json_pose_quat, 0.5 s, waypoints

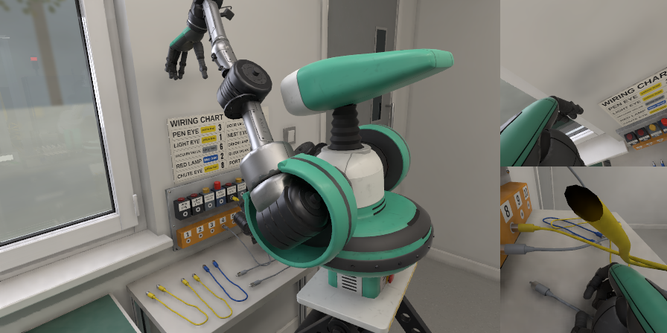R 468 -285 15, 41 -29 -86, -58 -81 0, 9, tips 18 30 106, 18 64 108, 6 43 74, -10 40 66, -21 39 59. L 515 -20 690, 3 0 -100, -100 0 -3, 96, tips 15 12 123, 21 -106 124, 4 -106 125, -13 -107 122, -28 -104 102. Base. Camera -227 649 666, 60 -75 -27, -79 -61 -5
{"right": {"position": [0.468, -0.285, 0.015], "rotation": [0.079, 0.919, -0.297, 0.249], "gripper": 0.009, "thumb": [0.018, 0.030, 0.106], "index": [0.018, 0.064, 0.108], "middle": [0.006, 0.043, 0.074], "ring": [-0.010, 0.040, 0.066], "little": [-0.021, 0.039, 0.059]}, "left": {"position": [0.515, -0.020, 0.690], "rotation": [0.011, -0.706, 0.708, -0.012], "gripper": 0.096, "thumb": [0.015, 0.012, 0.123], "index": [0.021, -0.106, 0.124], "middle": [0.004, -0.106, 0.125], "ring": [-0.013, -0.107, 0.122], "little": [-0.028, -0.104, 0.102]}, "base": [0.000, 0.000, 0.000]}

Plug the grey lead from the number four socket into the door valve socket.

{"right": {"position": [0.472, -0.282, 0.005], "rotation": [0.080, 0.919, -0.299, 0.246], "thumb": [0.018, 0.029, 0.106], "index": [0.018, 0.064, 0.107]}}
